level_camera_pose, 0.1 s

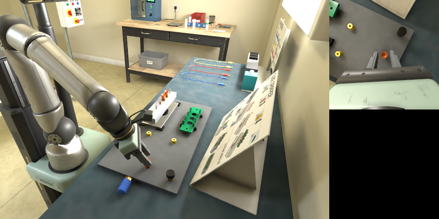R -46 475 458, 46 88 6, 14 0 -99, 34. Camera 529, 1 54 84, 100 -2 0
R489619365546588506514500401034

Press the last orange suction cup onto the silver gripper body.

R489623365547588506514500401034
